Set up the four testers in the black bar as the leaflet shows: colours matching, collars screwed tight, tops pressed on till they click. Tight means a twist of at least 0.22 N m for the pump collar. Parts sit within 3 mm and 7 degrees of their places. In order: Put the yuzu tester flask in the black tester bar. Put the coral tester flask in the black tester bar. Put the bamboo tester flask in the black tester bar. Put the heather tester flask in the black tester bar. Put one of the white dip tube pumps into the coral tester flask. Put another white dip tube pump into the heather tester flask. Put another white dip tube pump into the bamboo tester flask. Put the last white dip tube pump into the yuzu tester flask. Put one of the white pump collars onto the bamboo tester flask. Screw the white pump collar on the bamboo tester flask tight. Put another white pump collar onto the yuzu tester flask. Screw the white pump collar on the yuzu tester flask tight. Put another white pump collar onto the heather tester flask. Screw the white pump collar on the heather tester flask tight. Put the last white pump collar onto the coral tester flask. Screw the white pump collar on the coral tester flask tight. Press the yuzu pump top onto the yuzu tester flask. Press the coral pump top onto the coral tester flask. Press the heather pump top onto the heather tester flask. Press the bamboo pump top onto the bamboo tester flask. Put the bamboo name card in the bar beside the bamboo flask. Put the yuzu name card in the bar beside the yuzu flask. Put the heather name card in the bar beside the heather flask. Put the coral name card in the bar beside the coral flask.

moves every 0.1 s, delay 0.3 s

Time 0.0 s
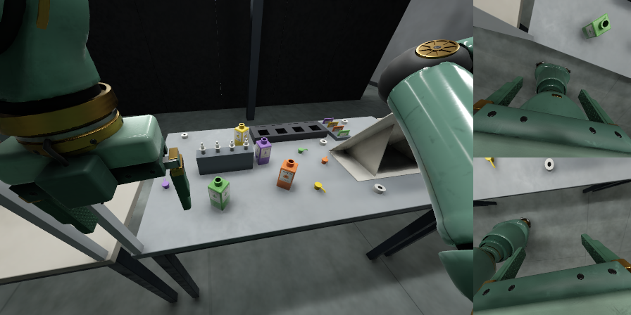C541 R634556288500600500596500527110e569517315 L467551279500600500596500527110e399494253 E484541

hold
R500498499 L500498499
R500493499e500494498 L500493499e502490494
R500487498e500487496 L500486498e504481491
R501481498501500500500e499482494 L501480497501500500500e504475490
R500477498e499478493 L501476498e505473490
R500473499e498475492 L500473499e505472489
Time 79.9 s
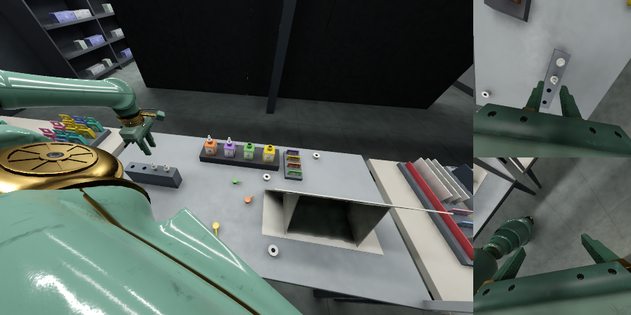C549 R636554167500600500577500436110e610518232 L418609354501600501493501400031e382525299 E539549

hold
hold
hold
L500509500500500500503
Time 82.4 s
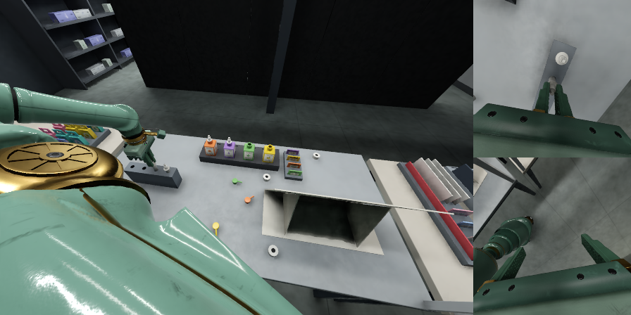C549 R636553167500600500577500436110e610517232 L415624352500600500493500400011e383528302 E539549

L508452502
L519459505
L530471510499501500500
L541483513
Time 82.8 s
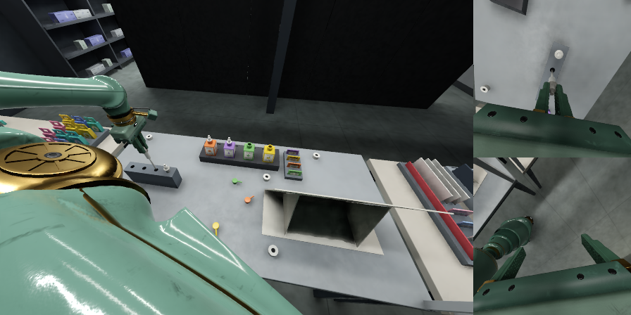C549 R636553167500600500577500436110e610517232 L415604352500600501493501400011e381523294 E539549

L548492515500502499500
L552496516
L554497516500502500500
L553497515
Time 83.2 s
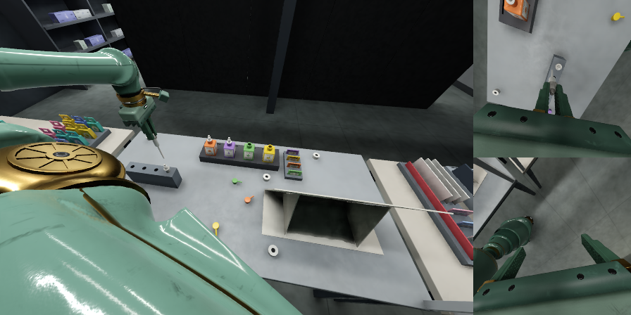C549 R636553167500600500577500436110e610517232 L429593356500600500492500400011e383521300 E539549

L553497516501502500500
L552497516501502499500
L553497516e541536536
L553497516501502500500
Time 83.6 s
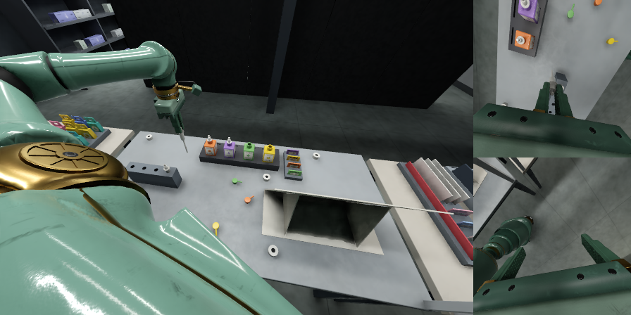C549 R636553167500600500577500436110e610517232 L450591362500600499490499401011e392532318 E539549

L553496516
L553497515500502500500
L552497515501502500500
L552497515501502500500
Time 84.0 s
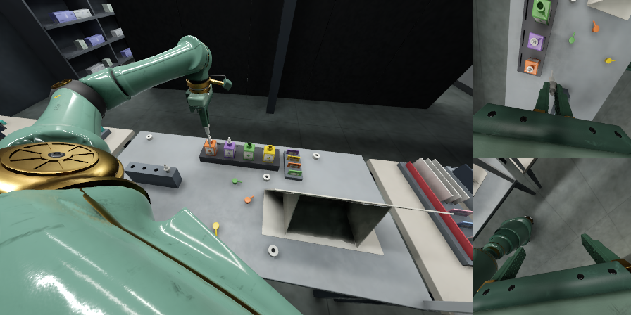C549 R636553167500600500577500436110e610517232 L475590370500600500487500401011e410548334 E539549

L550497515
L546497514501501499500
L539501512501501499500
L531506510
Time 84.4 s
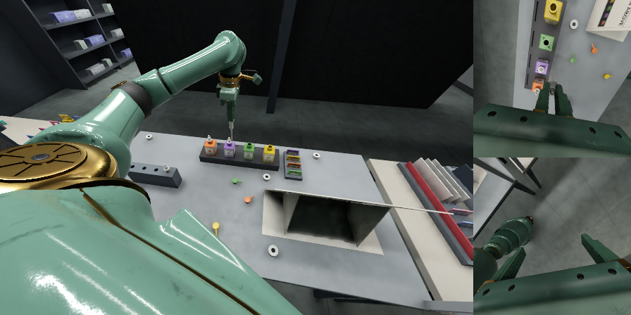C549 R636553167500600500577500436110e610518232 L498589376500600499484499401011e433553344 E539549

L520512507
L509518504
L502517501501501500500
hold
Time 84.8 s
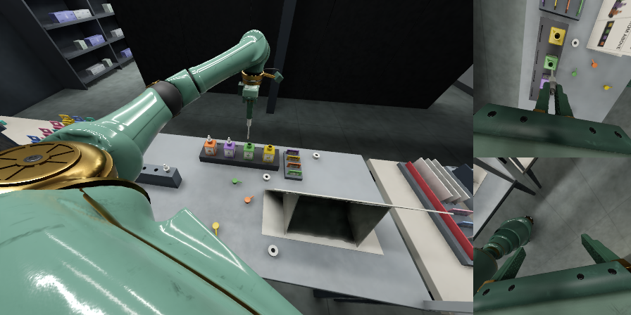C549 R636554167500600500577500436110e610518232 L513589381500600499483499401011e452554346 E539549

hold
hold
L499500500
hold
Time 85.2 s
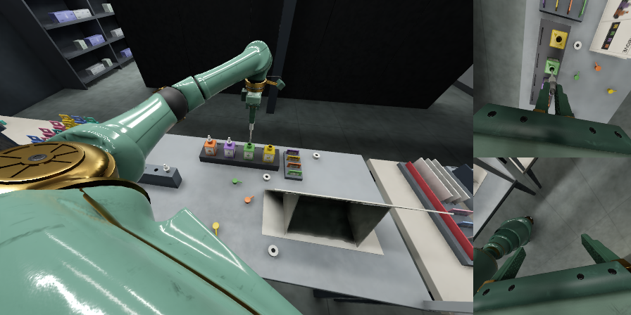C549 R636553167500600500577500436110e610517232 L516595382500600500482500402011e455557345 E539549

L499500500
hold
L499500499
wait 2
L500504500
L500510500
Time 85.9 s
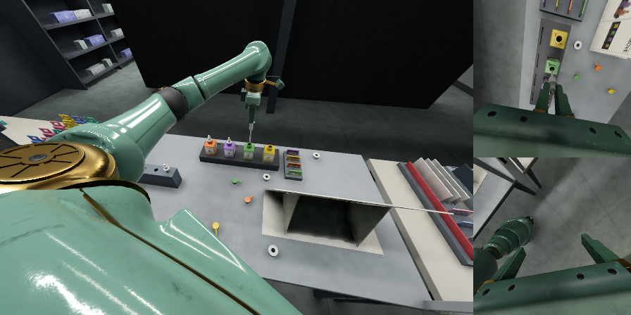C549 R636553167500600500577500436110e610517232 L516595382500600500482500402011e455557345 E539549

L500518500
L499524499e500517495
L499529499
L499531500
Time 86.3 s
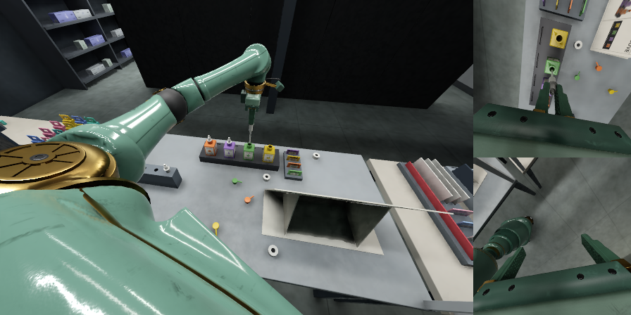C549 R636553167500600500577500436110e610517232 L516598382500600500482500402011e455558345 E539549

L500531500
L500528499
L499526499
L499523500
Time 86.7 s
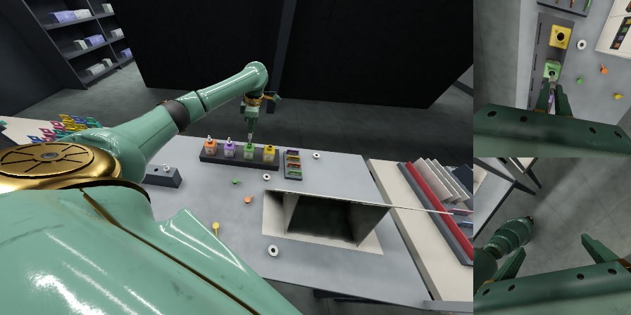C549 R636554167500600500577500436110e610518232 L516608382500600500482500402011e455566343 E539549

L500520500
L500517500
L500510499
hold
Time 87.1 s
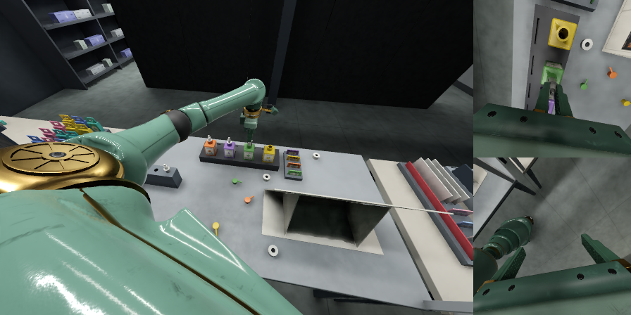C549 R636554167500600500577500436110e610518232 L516622382500600500482500402011e455571341 E539549

hold
L499500500
L499500500500500500520
hold
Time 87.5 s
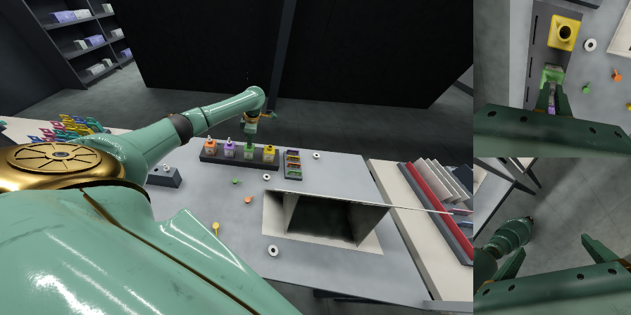C549 R636554167500600500577500436110e610518232 L516626382500600500482500402011e456573340 E539549

hold
hold
L500498500
L500488500
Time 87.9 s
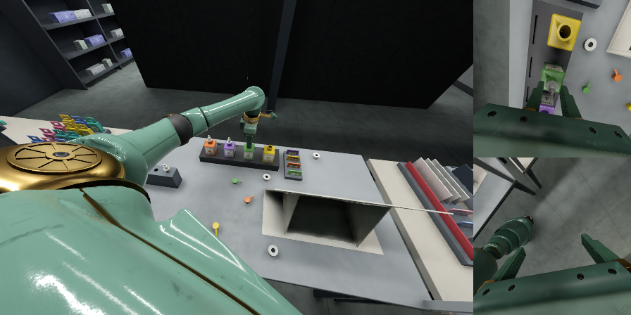C549 R636554167500600500577500436110e610518232 L516626382500600500482500402031e456573340 E539549

L499478500
L497471499
L493469497500499500500
L483476493
L472485489
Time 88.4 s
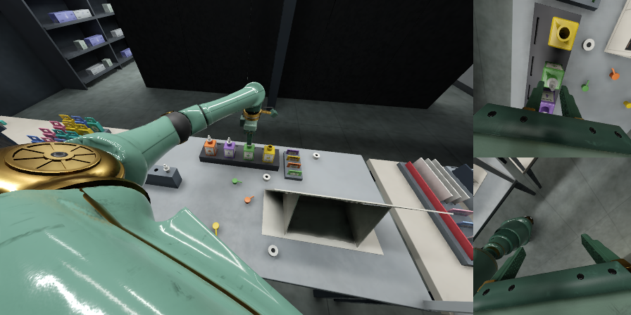C549 R636554167500600500577500436110e610518232 L515622382501600501482501402031e455571341 E539549

L462492486499499500500
L455496484499498500500
L452498482499498500500
L450498481499498500500
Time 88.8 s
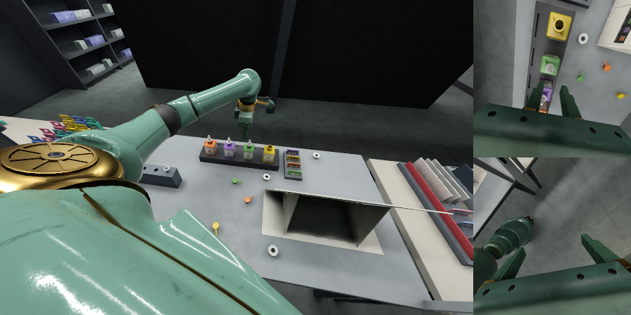C549 R636554167500600500577500436110e610518232 L508611379501600501483501401031e446567342 E539549

L450498481499498501500
L450498481499498501500
L449498480499498500500
L449497481499498500500
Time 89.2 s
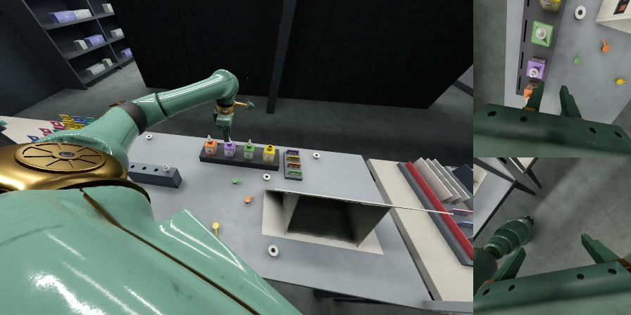C549 R636554167500600500577500436110e610518232 L489610372501600501486501401031e424563338 E539549

L449497481499498500500
L450497481499498500500
L449497481499498500500
L450497481499498500500
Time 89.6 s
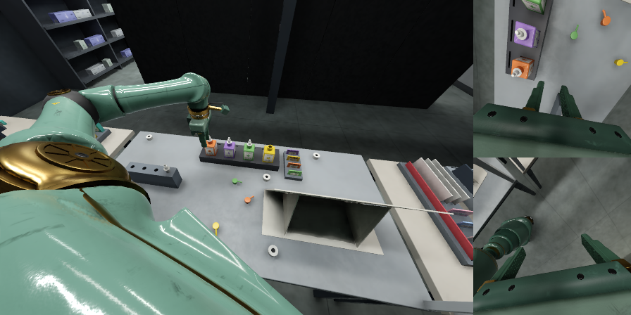C549 R636554167500600500577500436110e610518232 L467609364500600501489501401031e403549329 E539549

L453497483
L457498484500499500500
L464504487500498500500
L471510489
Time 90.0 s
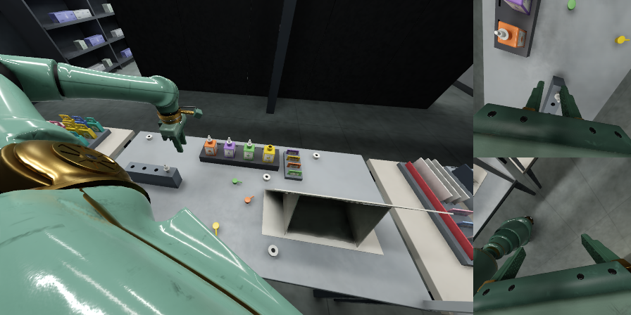C549 R636554167500600500577500436110e610518232 L449609357500600501492501400031e392526316 E539549

L481516493
L492517497
L497511499
hold
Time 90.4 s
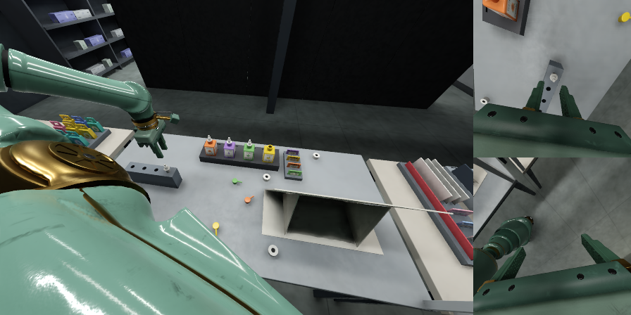C549 R636554167500600500577500436110e610518232 L430610351501600501494501400031e389514306 E539549

hold
hold
hold
hold
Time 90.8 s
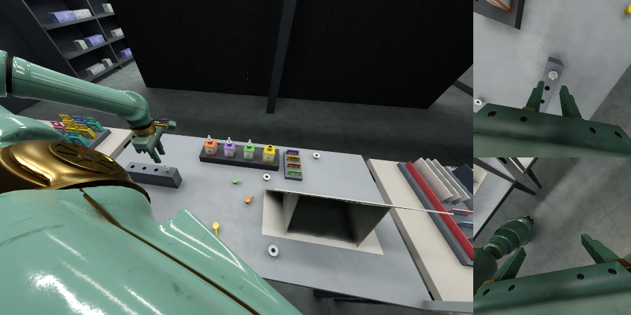C549 R636554167500600500577500436110e610518232 L428615350501600501494501400031e389516307 E539549

L501499500
hold
hold
L500500500
hold
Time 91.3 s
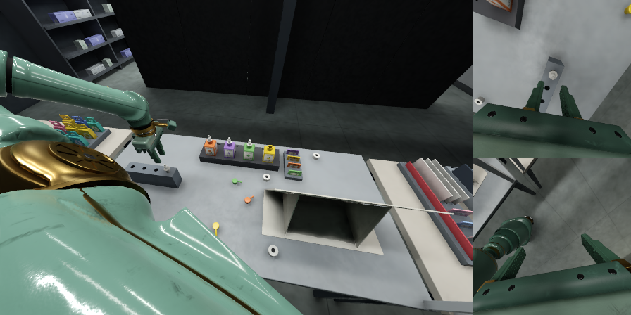C549 R636554167500600500577500436110e610518232 L428615350500600501494501400031e389516307 E539549

L500501500500500500503
L500509500
L501519499499500500496
L501525499
L500526500
L500523500
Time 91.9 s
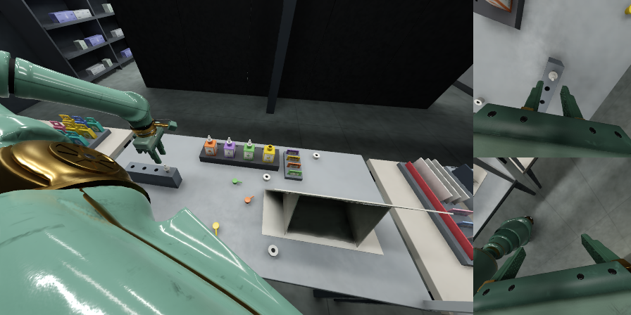C549 R636554167500600500577500436110e610518232 L428617350500600501494501400034e389517308 E539549

L500518499
L500510499
hold
hold
